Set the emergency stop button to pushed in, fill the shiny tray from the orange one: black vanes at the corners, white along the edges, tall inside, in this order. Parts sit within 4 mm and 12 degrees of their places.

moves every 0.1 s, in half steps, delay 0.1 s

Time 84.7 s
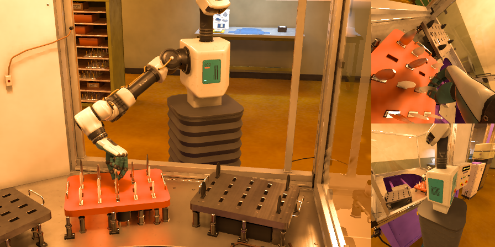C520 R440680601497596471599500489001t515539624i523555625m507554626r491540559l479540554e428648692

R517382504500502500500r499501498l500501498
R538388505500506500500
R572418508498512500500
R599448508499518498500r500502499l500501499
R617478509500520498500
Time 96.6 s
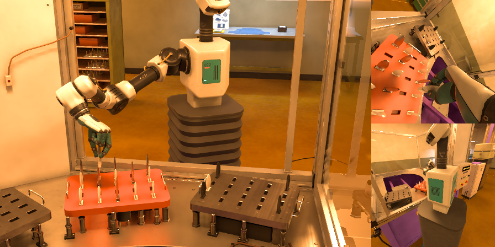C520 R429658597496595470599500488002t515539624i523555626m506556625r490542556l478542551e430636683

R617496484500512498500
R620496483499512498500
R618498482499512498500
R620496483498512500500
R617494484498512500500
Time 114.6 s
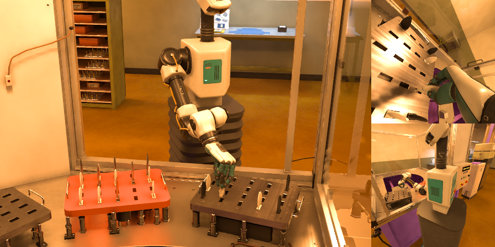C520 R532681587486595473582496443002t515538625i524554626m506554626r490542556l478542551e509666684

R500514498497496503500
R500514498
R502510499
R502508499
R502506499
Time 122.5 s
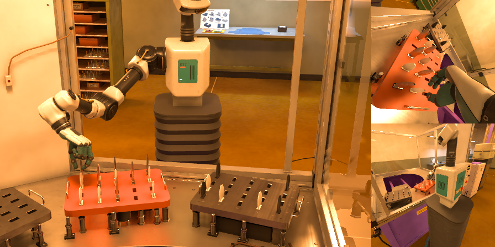C520 R407677609497595470599500489014t515533625i524561626m506562625r490540566l478539560e417647692

R501554502t500505500i500494500m500495500
R503524503t500505500i500494500m500495500
Rt500502500i500498500m500499500
Rt501507497i499497498m500498498l500500499
Rt502513495i498495497m499496497r500500497l501500497
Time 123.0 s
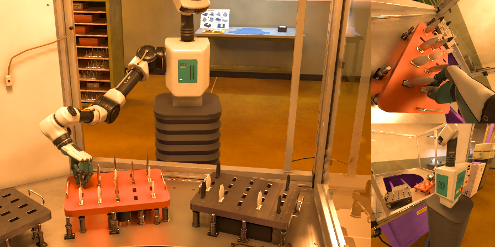C520 R407690609497595470599500489004t514537626i524555626m506556626r490540566l478539560e419650693

Rt502516494i498493497m499494497
Rr500500497
Ri499492497r500500497l501501497
Rm500494497
Rr500500497
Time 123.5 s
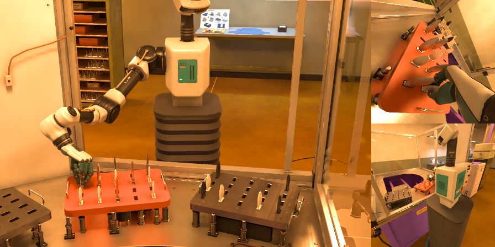C520 R407690609497595470599500489002t515539624i524555626m506556625r490540562l479539556e419650693

Rr500500497l500500498
R503490503
R501482502r500501497l500500498
R501468502
R501452502
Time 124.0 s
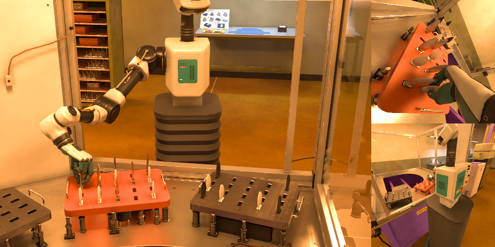C520 R407689609497595470599500489002t515539624i524555625m506556625r490540558l479540553e419650693

R503426503t503514495r500501499l500501499
R503400505
R503388505
R503388503r499501499l500501499
R503410503
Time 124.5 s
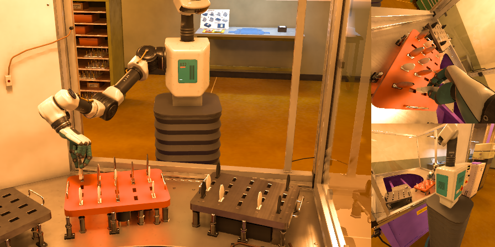C520 R407671609497595470599500489002t515539624i524555625m506556625r490541557l478541552e417645692

R503436503
R501468502
R501484502
hold
hold
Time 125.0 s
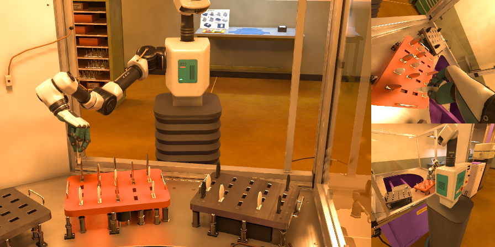C520 R407658609497595470599500489002t515539624i524555625m506556625r490542556l478542551e416639689

hold
R503496503
B500500504
B500500516
B500500533
B500500549
B500500560
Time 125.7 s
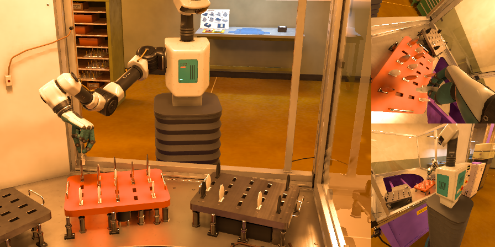C520 R414658605498595470600500493002t515539624i524555625m506556625r490542556l478542551e420639685

B500500567
B500500568
B500500564
B500500552
B500500538
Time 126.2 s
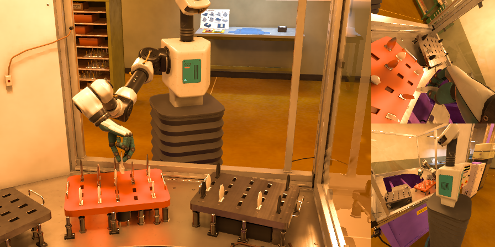C520 R452658588505596471599500516002t515539624i524555625m506556625r490542556l478542551e438639667

B500500520
hold
hold
hold
hold
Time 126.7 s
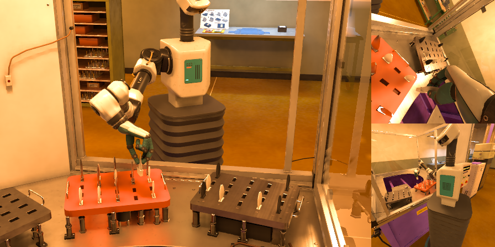C520 R464658585507595471597500524002t515539624i524555625m506556625r490542556l478542551e445639663

hold
R522496503500506500500
R547496503500512500500
R582496502498522500500
R607496500499530498500
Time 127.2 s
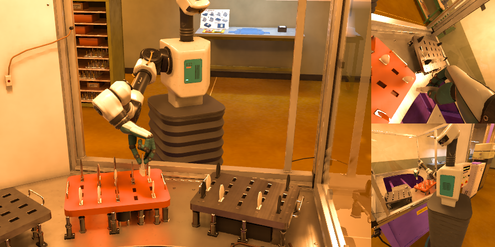C520 R467658584506596471598500520002t515539624i524555625m506556625r490542556l478542551e446641663

R624496498499534498500i497492497m500495499r500501500
R624494498499534498500
R624494498499534498500
R622496498499536498500
R622496498498536500500
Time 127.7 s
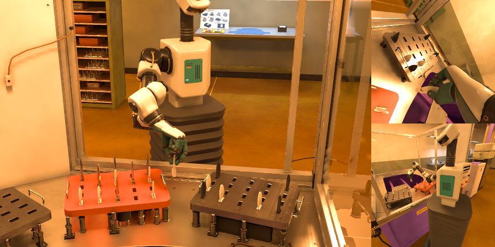C520 R495658583500595470600498493002t515539624i523555626m507556626r490542556l478542551e466650665

R622496498498534500500
R624496498498534500500
R624496498500534500500
R624496498498536500500t500514495i499492497m499495497
R620504499498534500500
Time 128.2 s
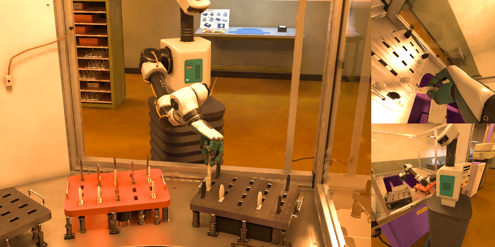C520 R525658582492595471593497464001t516539624i523555625m507556626r490543556l478542551e492649671

R603528499498530500500
R581556500498522500500
R548580500498514500500
R520592501
R504580501
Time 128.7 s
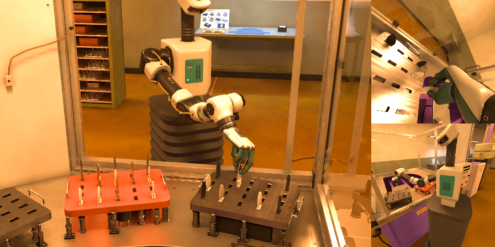C520 R547668581486595473583496444001t515539624i523555625m506556625r490543556l478542551e508645677

R500560502
R500530502
hold
hold
R501496504
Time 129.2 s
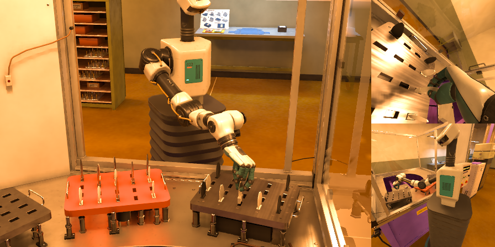C520 R548681581486595473582496444001t515539624i523555625m506556625r490543556l478542551e507649679

hold
R501496504498502500500
R501496502494506500500
R503496505492508500500t500513496m500494497
R502496507489508501500
R503498505491506502500
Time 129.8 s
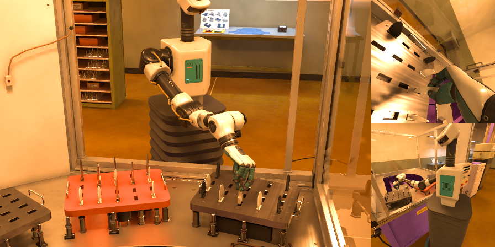C520 R548681581485594471581494441001t515539624i523555625m506556625r490543556l478542551e507651681

R501502502
R500506498
R500508498
R500506498
R501508502
